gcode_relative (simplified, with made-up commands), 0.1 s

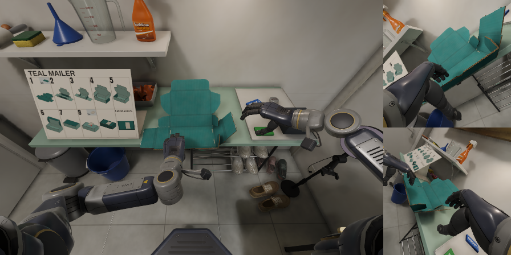R 486 -222 149, 30 37 -88, 56 68 47, 62, tips 15 9 124, 21 85 125, 4 85 125, -12 86 121, -27 88 109. L 448 44 35, 46 1 -89, -89 0 -46, 90, tips 15 22 118, 21 -84 126, 4 -81 125, -12 -81 121, -28 -75 109. Base. Head 0 49. Camera 111 -1 561, 66 0 -75, 0 -100 0

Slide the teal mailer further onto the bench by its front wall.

T1 G91 G1 X0.0 Y0.0 Z0.0 A0.0 B0.0 C0.0 S61.4
T2 G91 G1 X0.0 Y0.0 Z0.0 A0.0 B0.0 C0.0 S86.0
T2 M100 (index) 0.0 1.2 0.0
T2 M100 (middle) 0.0 1.5 0.0
T2 M100 (ring) 0.0 1.5 0.0
T2 M100 (little) 0.0 1.5 0.0
